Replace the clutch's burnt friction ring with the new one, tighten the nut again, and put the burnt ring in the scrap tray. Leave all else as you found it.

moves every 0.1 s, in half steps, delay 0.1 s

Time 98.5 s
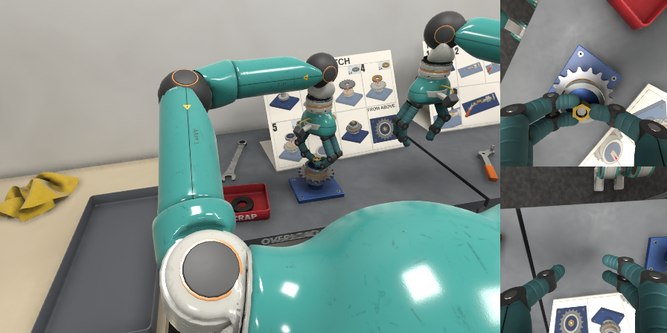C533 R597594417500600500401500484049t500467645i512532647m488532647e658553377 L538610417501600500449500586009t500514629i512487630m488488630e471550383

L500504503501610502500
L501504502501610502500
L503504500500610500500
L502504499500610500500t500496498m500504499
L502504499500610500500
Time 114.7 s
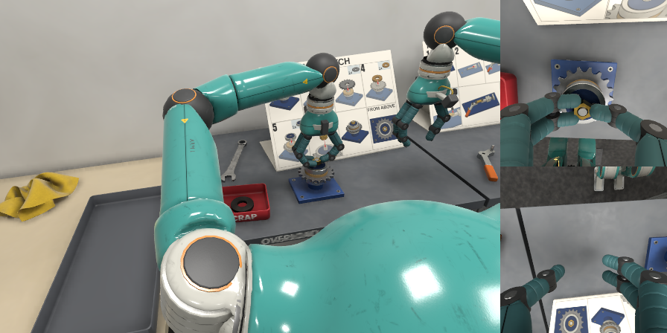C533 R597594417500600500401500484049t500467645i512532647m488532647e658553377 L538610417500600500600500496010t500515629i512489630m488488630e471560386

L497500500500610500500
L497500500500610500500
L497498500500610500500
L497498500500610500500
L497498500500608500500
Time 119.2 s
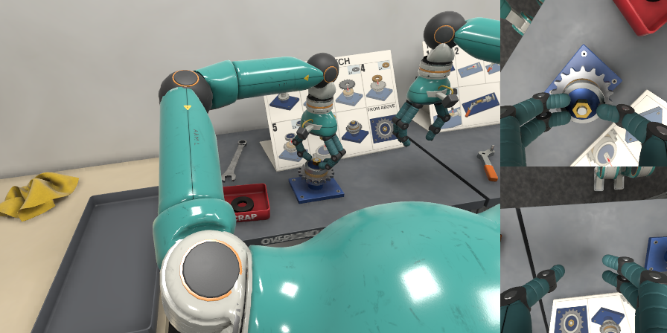C533 R597594417500600500401500484049t500467645i512532647m488532647e658553378 L538610417500600500414500551029t500524630i512477631m488478631e472548382

L500500500500438500500
hold
hold
hold
Lt500491500i500509500m500509500
L499498498500504500500t500488500i500512500m500512500
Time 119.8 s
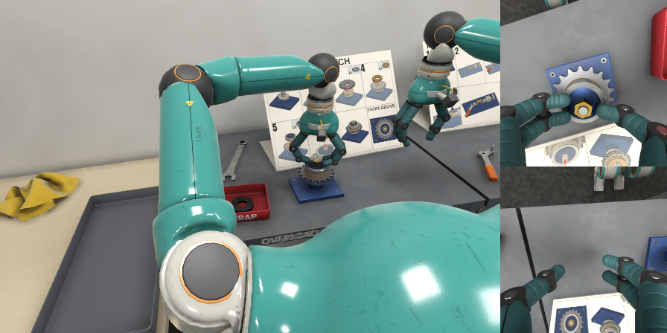C533 R597594417500600500401500484049t500467645i512532647m488532647e658553378 L538610417500600500401500515029t500523630i512477631m488478631e473546381

L499498498500506500500t500499499i500501499m500501499
L497500500500506500500t500498497i500503497m500501498
L497500500500506500500t500494494i500507494m500503496
L500498500500508500500t500488493i500511494m500509495
L502500499500514500500t500490495i500509496
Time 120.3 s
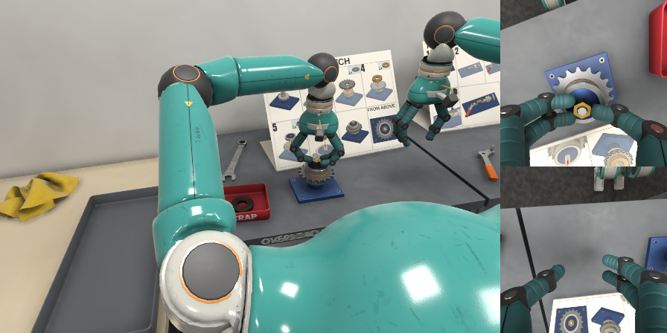C533 R597594417500600500401500484049t500467645i512532647m488532647e658553378 L538610417500600500402500520012t500514626i512485628m488485629e472547381

L502500499500518500500i500508498m500509497
L500502500500526500500t500490496
L499502498500538500500i500509497m500509496e498502501
L499502498500562500500t500489495m500510495e497506503
L502504499498586501500i500510496e498514507
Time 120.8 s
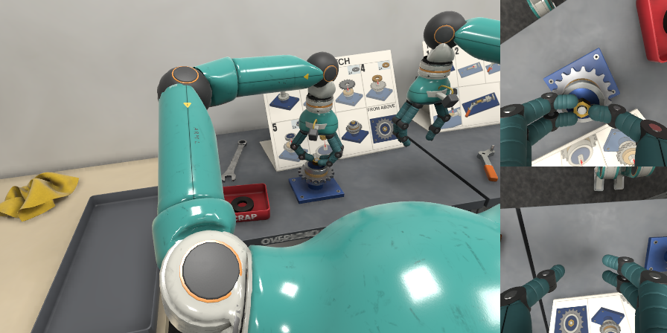C533 R597594417500600500401500484049t500467645i512532647m488532647e658553377 L538609417500600501411500546011t500514627i512485630m488486630e471548382

L502504499498598501500
L500504497500602500500
L500504497500604500500
L500504497500602500500
L500504497500600500500
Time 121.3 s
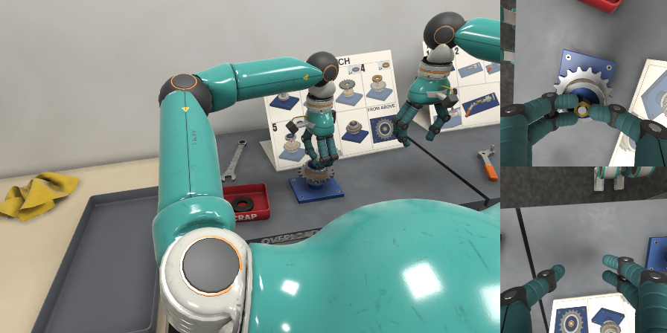C533 R597595417500600500401500484049t500467645i512532647m488532647e659552377 L538609417500600500483500599011t500514628i512486630m488486630e471553384

L500504497500602500500
L500504497498602501500
L500504497498602501500
L500504497500600500500
L499504498500600500500e498508501
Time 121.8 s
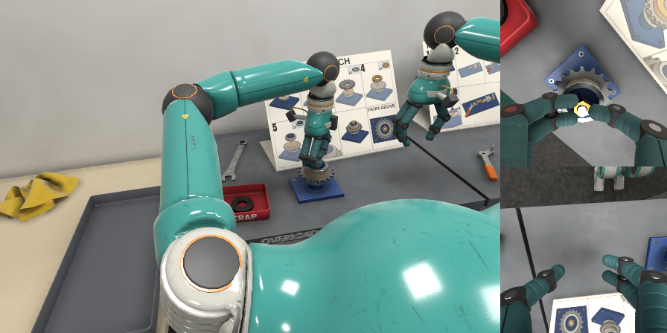C533 R597594417500600500401500484049t500467645i512532647m488532647e659552377 L538609417500600500570500571011t500514628i512486630m488486630e471557385

L499502498500602500500
L499502498500602500500
L499502498500602500500
L499504498500600500500
L497504497500600500500
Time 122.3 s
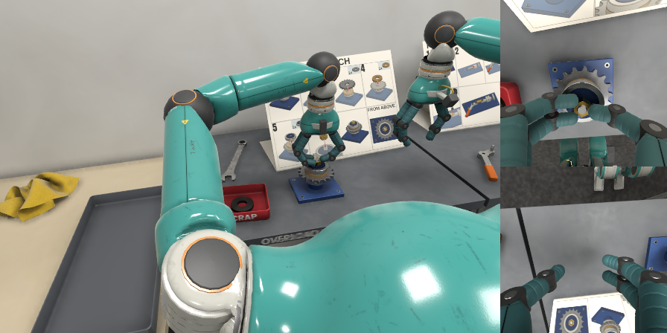C533 R597594417500600500401500484049t500467645i512532647m488532647e658553377 L538609417500600500599500484011t500514628i512486630m488486630e471560386

L497502497500600500500
L497502497500600500500
L497502497500600500500
L499502498500590500500e501504502
L499502498500578500500
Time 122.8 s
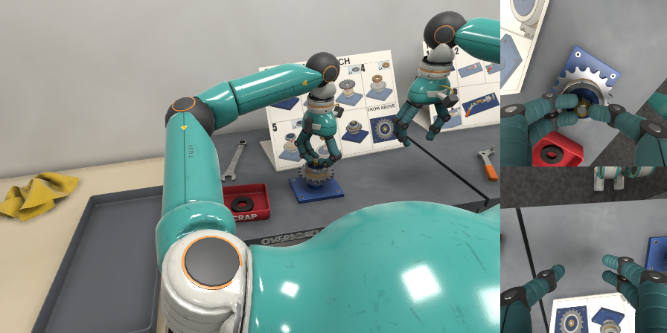C533 R597594417500600500401500484049t500467645i512532647m488532647e658553377 L538609417500600500546500411011t500514628i512485630m488486630e470563387

L500502500500568500500
L501502502500560500500
L503502503500548500500
L504502502500538500500
L504502502500524500500t500489494i500512493m500505497
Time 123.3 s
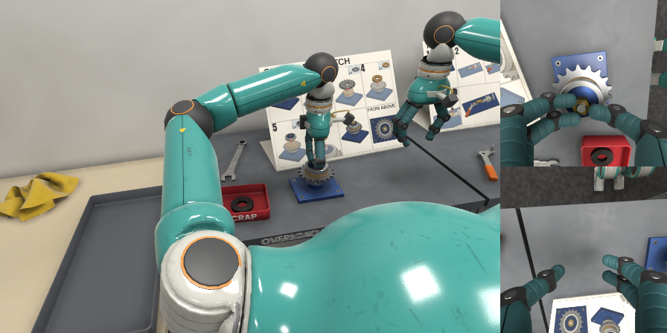C533 R597594417500600500401500484049t500467645i512532647m488532647e658553377 L537609417500600500493500400010t500514628i512484631m488490628e470565387

Lm500503499
hold
Lm500502500
Lt500492496i500509495m500501500
Lt500497499i500503499
L506498501t500501500i500499500m500499500
L507492499t500502500i500498500m500498500
L507482496t500504500i500496500m500496500
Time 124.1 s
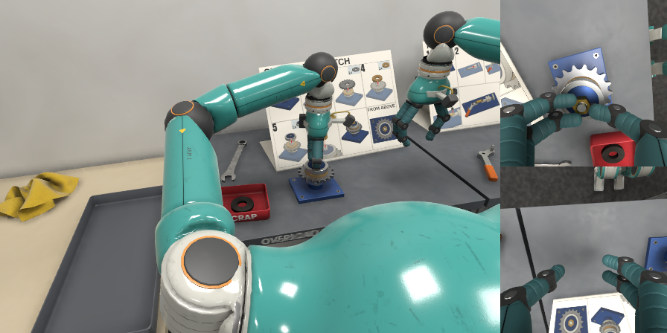C533 R597594417500600500401500484049t500467645i512532647m488532647e658553378 L537609417500600500485500401010t500515629i512483631m488491628e470565387

L505468493500498500500t500505500i500495500m500495500
L495460491501494502500t500512501i500489499m500485501
L478460482500484500500t500513501i500489499m500483502e476456483
L464460472500474500500e460450476
L457462466500468500500i500496500m500492501e454464475
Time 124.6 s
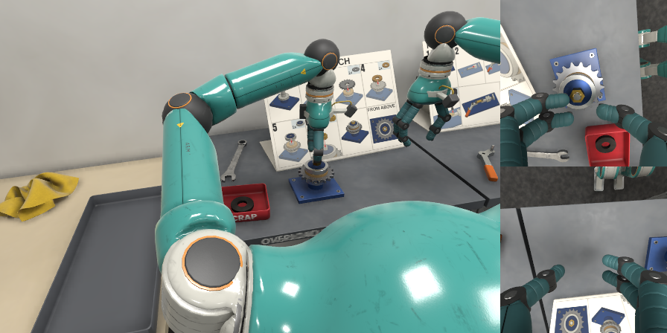C533 R597594417499600500401500484049t500467645i512532647m488532647e658553377 L535600414500600500494500400036t500528630i512472630m488476629e466556384

L453466461500466500500m500496501e450476476
L449466459500466500500e447478473
L449468459498466501500e448478471
L446470459497466500500
L449468459499468498500
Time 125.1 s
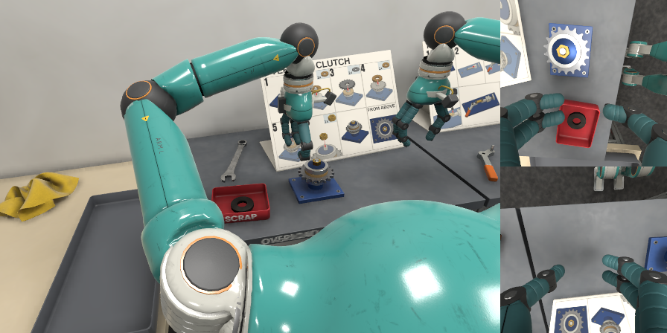C533 R597594417500600500401500484049t500467645i512532647m488532647e659552377 L521591403500600501525501403044t500531630i512470630m488470630e451550376

L458476464498480501500
L471482474
L486490486
hold
hold
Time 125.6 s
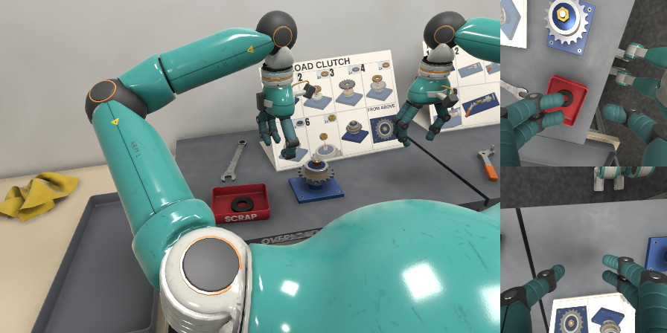C533 R597594417500600500401500484049t500467645i512532647m488532647e659552377 L513586396500600500537500407044t500531630i512470630m488470630e445548371

hold
hold
hold
hold
hold
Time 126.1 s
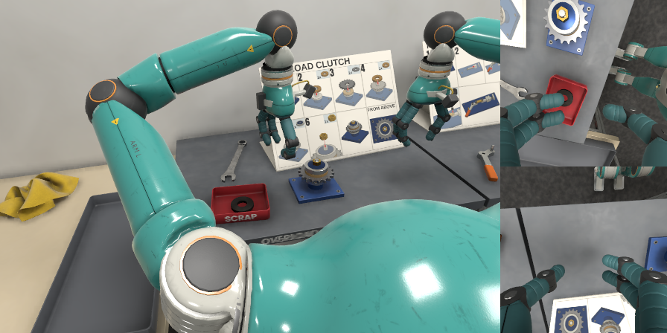C533 R597594417500600500401500484049t500467645i512532647m488532647e658552377 L513586396500600500537500407044t500531630i512470630m488470630e445548371

hold
hold
hold
hold
hold
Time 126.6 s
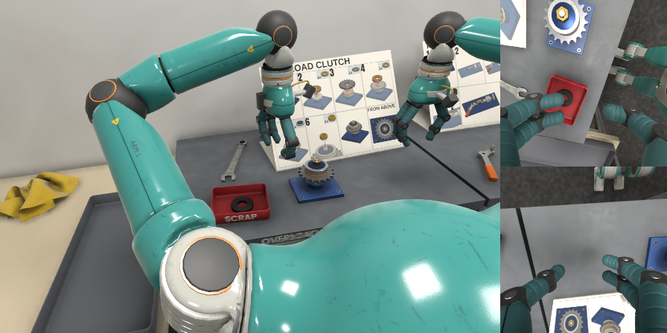C533 R597594417500600500401500484049t500467645i512532647m488532647e658552377 L513586396500600500537500407044t500531630i512470630m488470630e445548371

done
